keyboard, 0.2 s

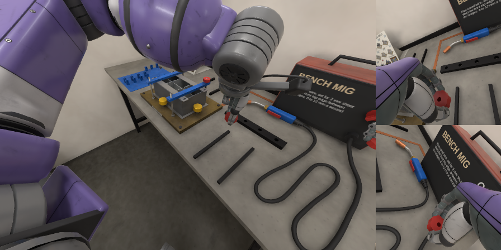R 549 299 221, 3 100 -2, 15 1 99, 27, tips 17 26 125, 24 67 126, 7 69 126, -10 42 56. L 128 247 281, 0 100 0, -36 0 -93, 27, tips 16 -25 125, 24 -67 125, 6 -67 125, -10 -43 55. Base. Camera 437, 0 71 70, 100 0 0

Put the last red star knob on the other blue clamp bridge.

R> a45 r13 s3 q6 x15 L> a8 r19 w16 q1 x15
